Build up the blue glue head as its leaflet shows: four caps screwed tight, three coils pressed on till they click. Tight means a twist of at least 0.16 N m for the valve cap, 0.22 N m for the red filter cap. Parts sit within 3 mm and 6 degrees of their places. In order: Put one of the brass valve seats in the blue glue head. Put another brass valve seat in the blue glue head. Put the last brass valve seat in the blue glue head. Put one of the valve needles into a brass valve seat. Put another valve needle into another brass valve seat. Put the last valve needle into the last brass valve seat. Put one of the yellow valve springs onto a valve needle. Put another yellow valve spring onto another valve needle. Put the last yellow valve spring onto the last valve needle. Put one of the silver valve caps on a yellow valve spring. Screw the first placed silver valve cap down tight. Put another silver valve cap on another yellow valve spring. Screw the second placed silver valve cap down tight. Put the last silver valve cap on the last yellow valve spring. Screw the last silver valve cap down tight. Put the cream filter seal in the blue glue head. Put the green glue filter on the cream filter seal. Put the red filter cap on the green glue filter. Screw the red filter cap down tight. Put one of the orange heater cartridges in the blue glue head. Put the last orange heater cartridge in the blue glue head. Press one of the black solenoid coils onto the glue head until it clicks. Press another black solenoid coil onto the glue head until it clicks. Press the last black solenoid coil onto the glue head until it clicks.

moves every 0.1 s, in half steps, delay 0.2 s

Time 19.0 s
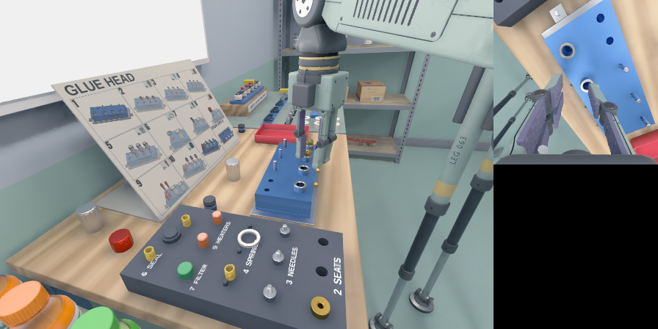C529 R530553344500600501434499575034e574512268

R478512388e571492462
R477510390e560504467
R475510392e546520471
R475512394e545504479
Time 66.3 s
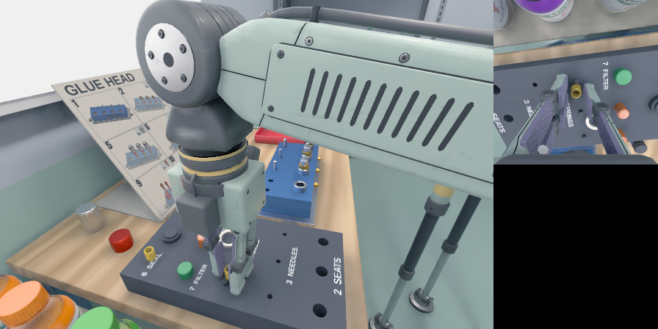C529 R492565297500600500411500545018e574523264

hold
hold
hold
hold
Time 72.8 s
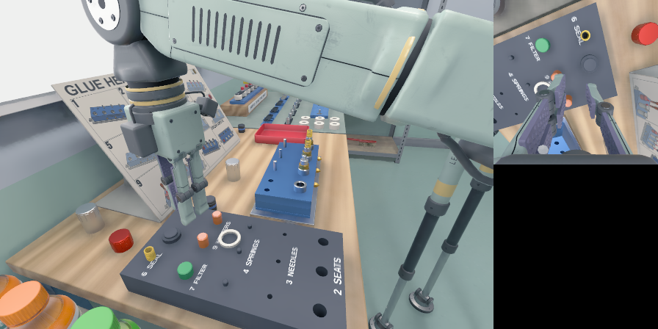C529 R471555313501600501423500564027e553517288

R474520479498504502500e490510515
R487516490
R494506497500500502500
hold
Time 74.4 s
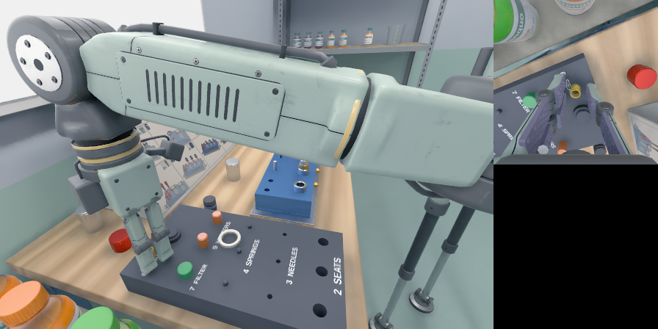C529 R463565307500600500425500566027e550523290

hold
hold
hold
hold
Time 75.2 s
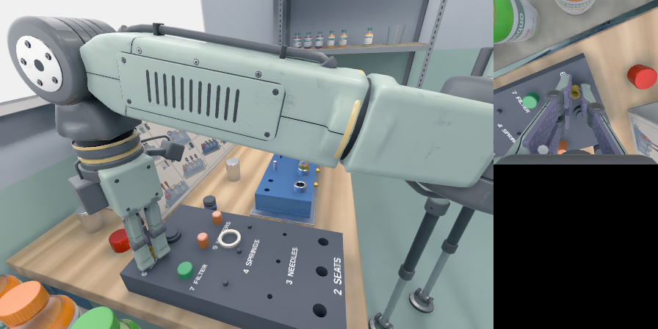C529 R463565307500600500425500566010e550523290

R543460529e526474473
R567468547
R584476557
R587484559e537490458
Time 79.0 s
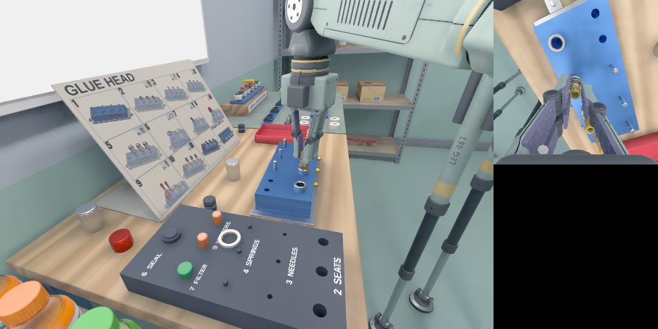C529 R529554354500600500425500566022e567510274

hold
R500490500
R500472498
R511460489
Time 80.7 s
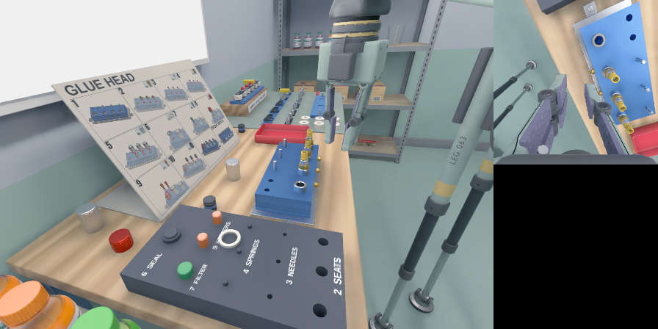C529 R542542344500600500425500566024e580507266

B503504490
B507507479
B511511469
B515515459
B518518449
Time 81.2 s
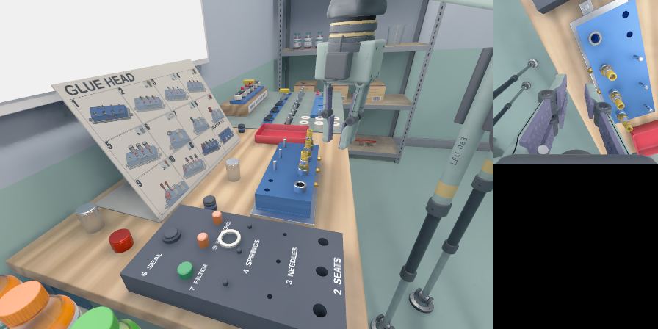C529 R540542347500600500428500570024e573507268

B521520441
B523522437
B525524431
B527525427
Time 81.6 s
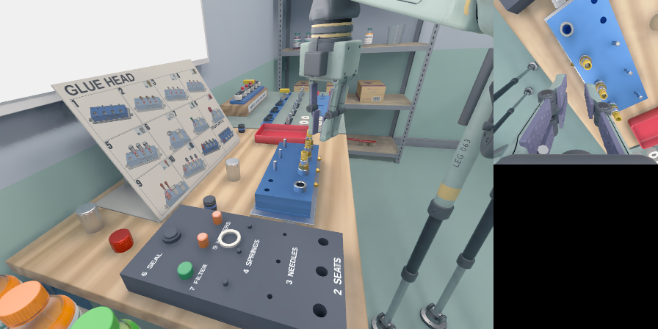C529 R535542358500600500440500580024e554507276

B527525426
B527525426
B527525426
B526525428
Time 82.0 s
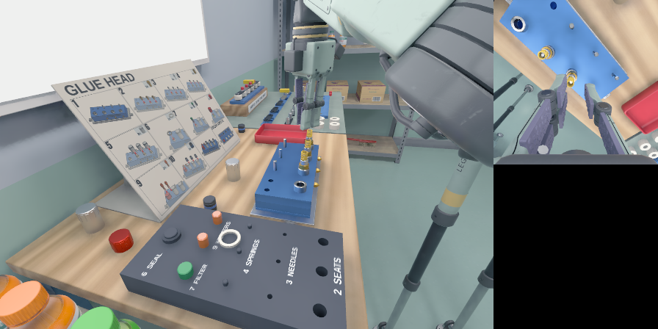C529 R531542375500600500460500592024e531507291

B524523433
B522521440
B519518447
B516516454
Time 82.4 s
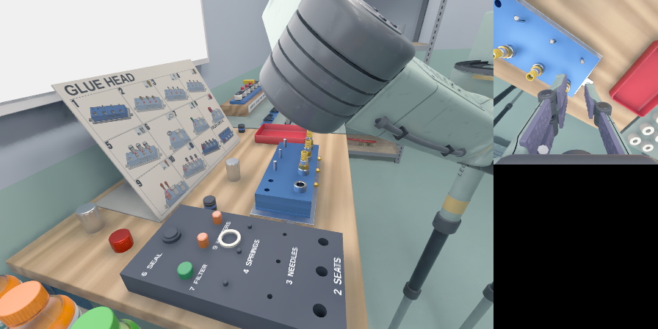C529 R532542391500600500480500598024e514507308

B512513464
B509509474
B506505484
hold
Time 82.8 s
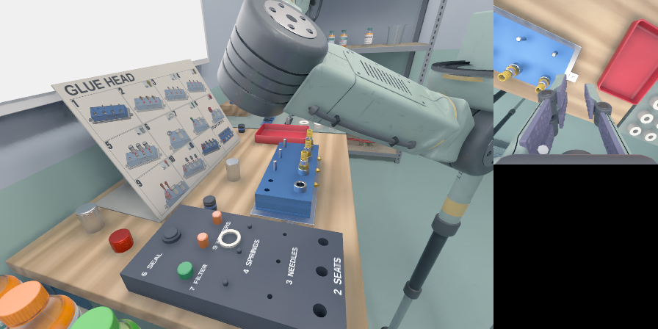C529 R533542401500600500493500600024e506507320

hold
hold
hold
hold
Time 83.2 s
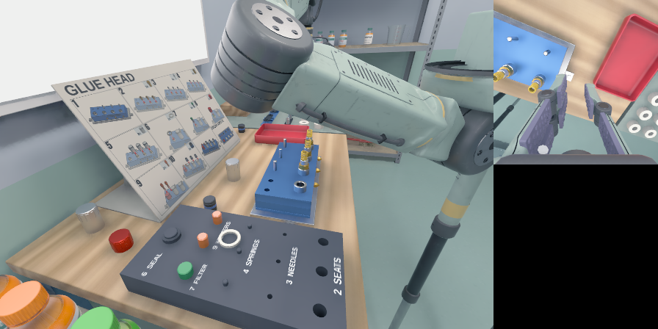C529 R534542402500600500495500600024e505507321

R484494486500506500524
R465492470500514500500e500518466
R443500453500526500500e514508437
R427508441500538500500e526502417
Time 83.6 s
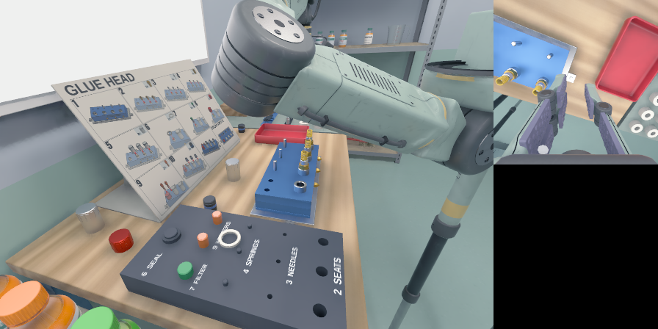C529 R530541399500600500500500600029e505509317

R420510434500542500500e533502415
R420512432500542500500e532508423
R420512434500544502500e532506433
R421510436498544502500e534500440
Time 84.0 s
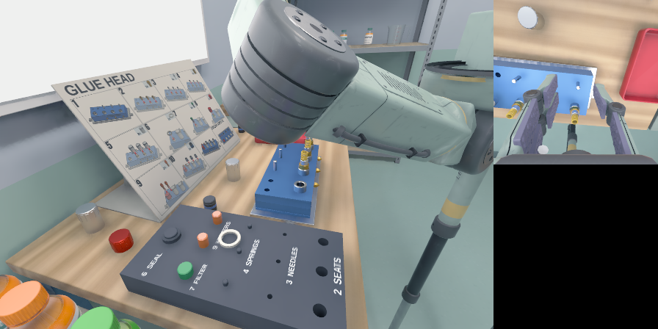C529 R513543385501600501530499595048e511511299

R418510431498544502500e533500448
R420510430500542502500e534498454
R418510429500542502500e527506459
R422510432500542502500e524502469
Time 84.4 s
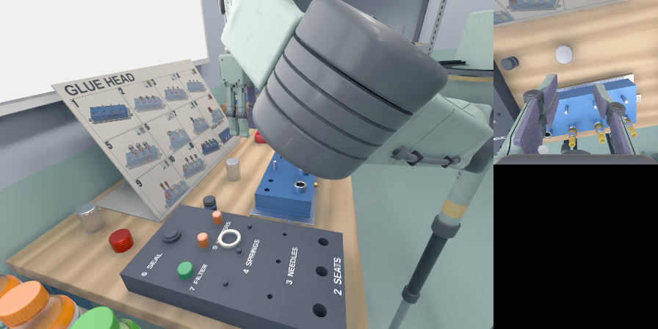C529 R495545370501600500559499580048e519511287

R420512432500544500500e519502476
R420512430500544502500e519498480
R420510434500544502500e510504487
R419508436500542502500e499512496
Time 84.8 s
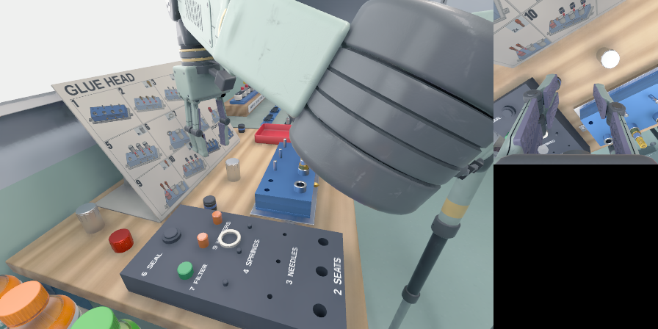C529 R477548354501600501582499557048e523512281

R419510436500544502500e500504498
R419512436502544502500e498500502
R418510433506544501500e491512505
R419512436508542501500e483522510
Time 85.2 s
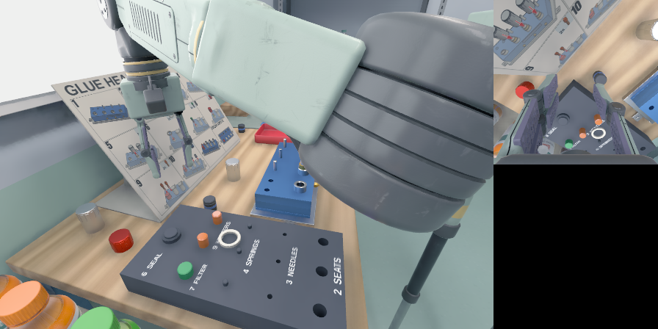C529 R460550340501600502596498527048e523514280

R417512435506542503500e476524517
R417510435506544503500e473514527
R417512441504540502500
R415514457501530504500
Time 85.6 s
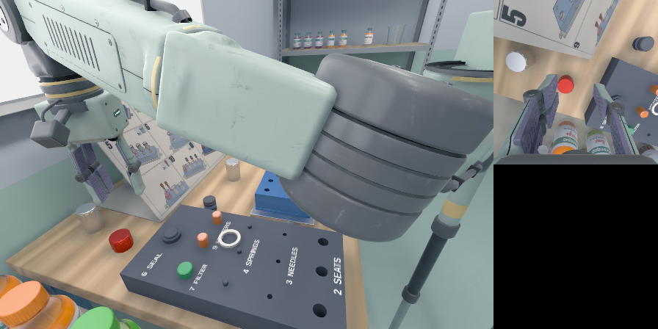C529 R442553325503600507600497494048e518518284

R421518502502518502500
R435520550502506502500
R452518575502502502500
R473516575
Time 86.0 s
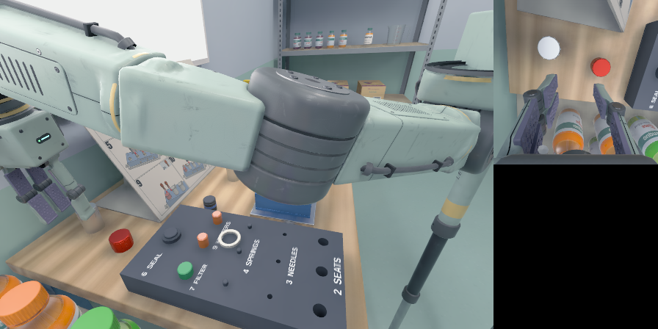C529 R425556324504599510598498480048e508521300

R485516559
R492518535
R498514516
hold
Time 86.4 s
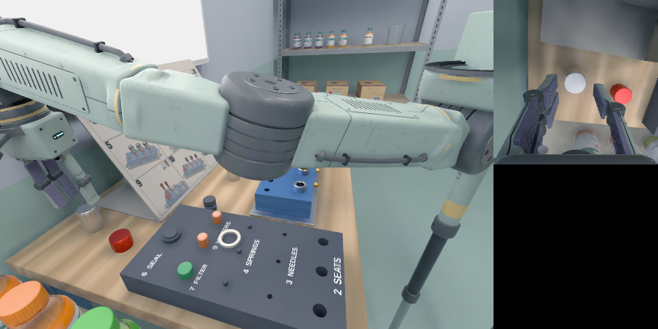C529 R421560335504599509598498479048e504523308

R500502500
Re502492498
hold
hold
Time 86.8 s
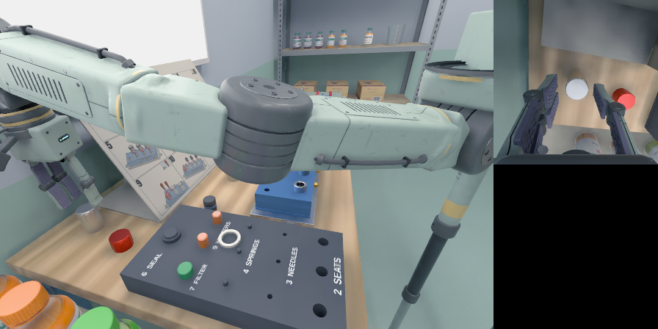C529 R421561336504599510598498479048e504523308

R502514496
R503530492
R501532494
R500526498
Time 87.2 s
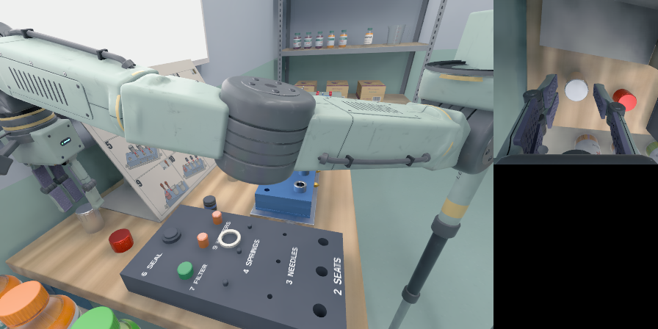C529 R422564335503599509598499479048e504524306

R500514500
R500506500
R500502500
R500502500500500500476
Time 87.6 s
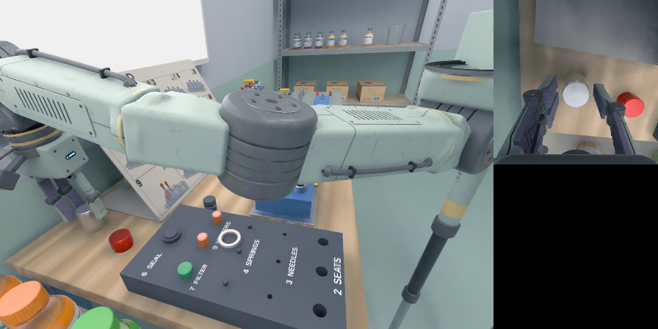C529 R422568335503599510598499479048e504526304

hold
hold
hold
hold
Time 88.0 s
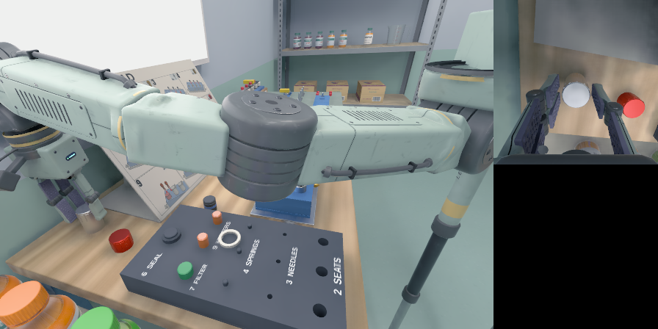C529 R422568335503599510598499479036e504526304

hold
hold
hold
hold
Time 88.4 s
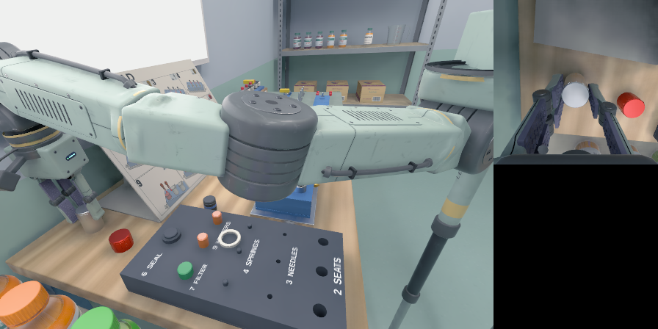C529 R422568335503599510598499479032e504526304

hold
R502476500
R504448497
R515424490
R528414483e516456488
R547410482e528452467
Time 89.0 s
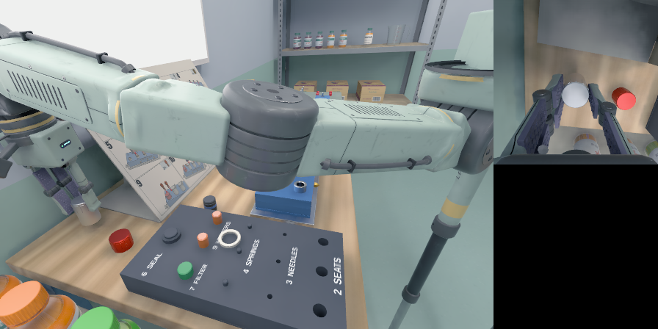C529 R423558334503599510598499479032e505522305

R564416486500496500500e536458450
R582438504496476498500e544468441
R594460526495452495500e546474441
R600478541493436495500e545478447
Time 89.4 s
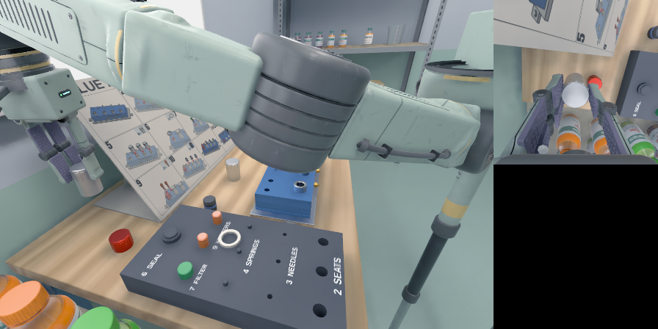C529 R437541332502600508599499487032e513513294

R599490546490430497500e541474461
R597494550490426497500e538468472
R595492550494426497500e534464482
R595492550498426498500e538462485
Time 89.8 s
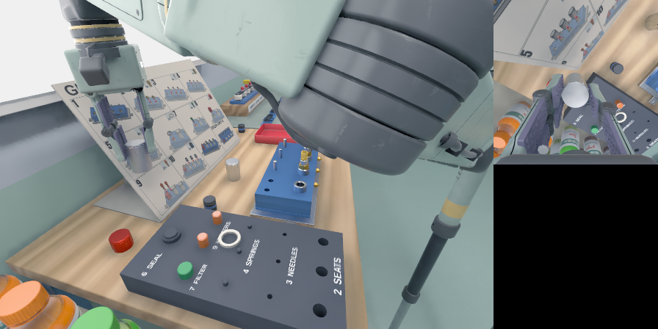C529 R458538341500600501593500538032e523506285

R595494550500426498500e538460489
R594494552500428498500e523476493
R598492556502426498500e509498493
R598494554502426498500e504498497
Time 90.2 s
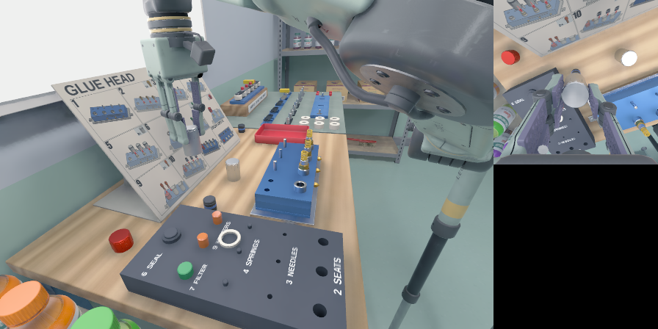C529 R479536352499600499559501581032e530499282

R598496552502426498500e502494502
R600494553500426498500e493498507
R599494550502426496500e488500513
R599492550502424498500e488494519
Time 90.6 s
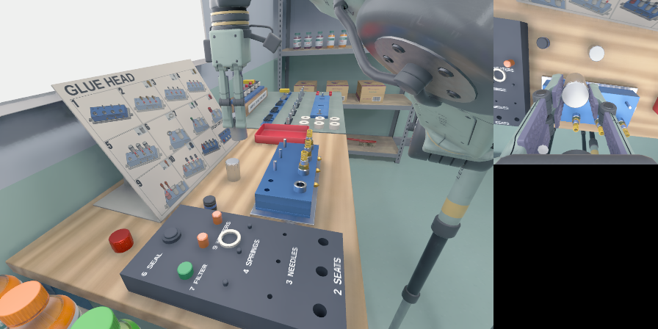C529 R501535364499600499507501600032e531498282

R597488548500426498500e478496528
R598488552500426498500e465502538
R596492554502426498500e464498546
R594498554502432498500e474484549
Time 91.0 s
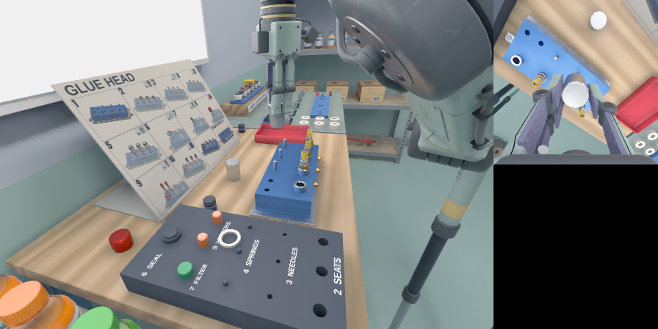C529 R522533375499600499452500588032e527496288

R589508547502442496500e488472545
R555538529502464498500e495486522
R517564508502488498500e488516501
R500562500e474538499
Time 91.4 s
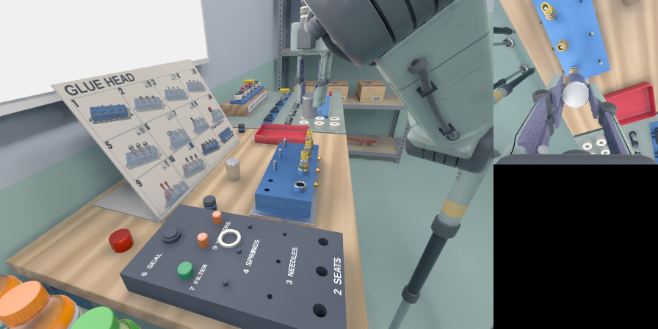C529 R539536384499600499421499561032e524492297

R500544502e467544504
R500524502e479528505
Re492512503
R500502500
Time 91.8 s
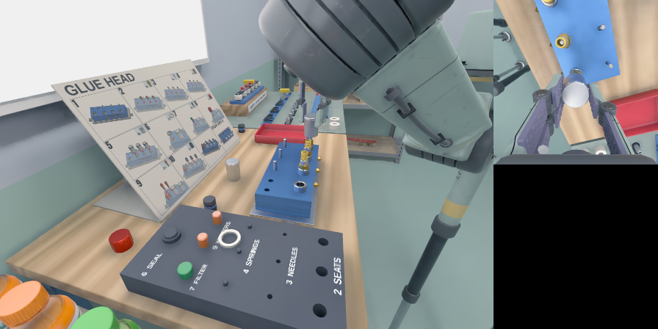C529 R539547384500600500421500561032e518499297

R500500500
hold
hold
R500502500496500503500
R500506500489500511500
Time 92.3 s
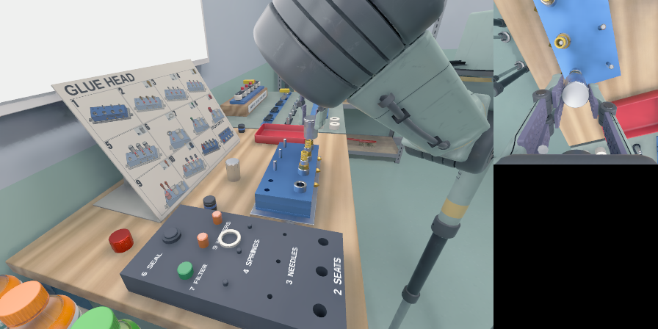C529 R539547384500600500421500561032e518500297

R500508502489500511500
R500508502493500505500
R500508500
R500508500
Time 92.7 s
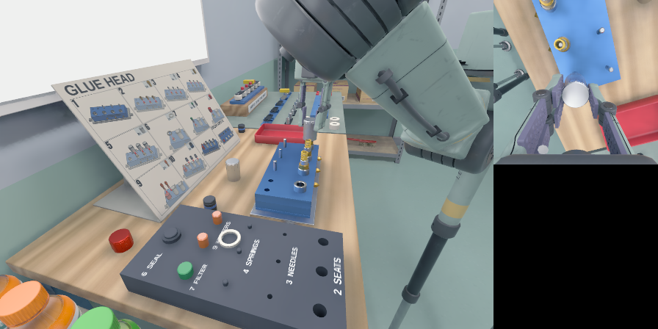C529 R539548384494600493421499561032e519495301

R500508500
R500510500
R500510500
R500508500
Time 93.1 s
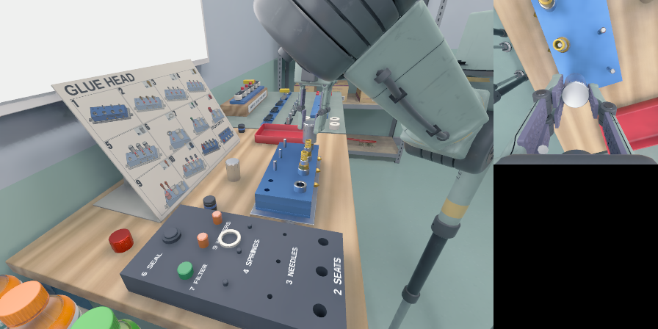C529 R539551384494600493421500561032e518496301

R500508500
R500508500
R500506500
hold
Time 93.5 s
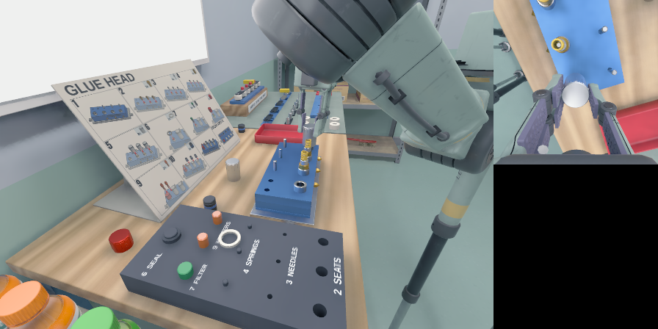C529 R539552384494600493421499561032e518496301

hold
R500506500500548500500
R500506500500598500500
R498506498500616500500
R498506498500618500500e463578507
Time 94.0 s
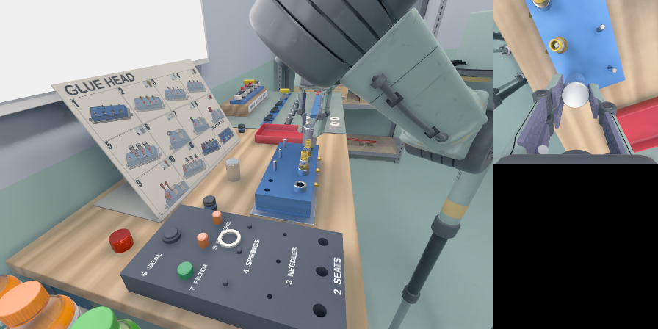C529 R540552384493600495438499578032e513503303

R498504500500616500500e483550494
R498504500500618500500e494534485
R498504500500616500500e496530481
R500504500500614500500e494534487
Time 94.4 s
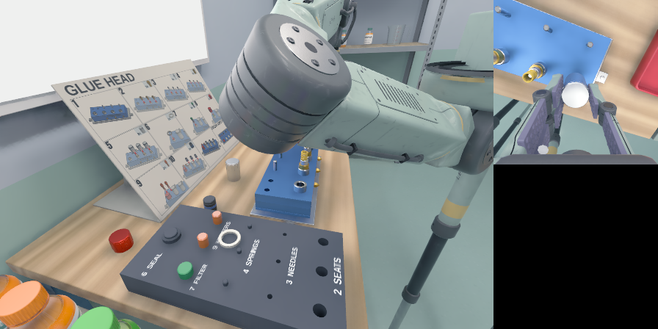C529 R540552384492600503521499598032e508515302

R500504500500612500500e493534491
R500504500500612500500e495530493
R500504500500612500500e501516488
R500504502500614500500e503506492
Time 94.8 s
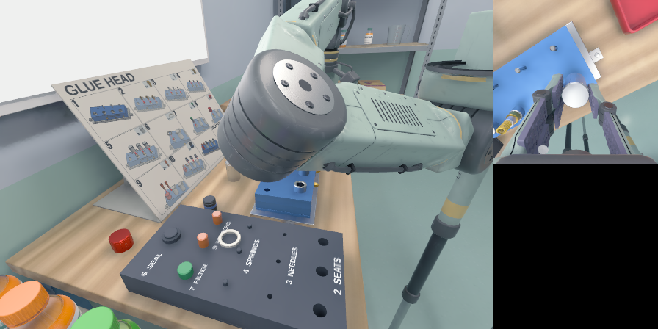C529 R540552384497600508588499548032e507521300

R500504502500614500500e499508496
R500504502500614500500e499502496
R500504502500616500500e504486499
R500504502500620500500e506478501
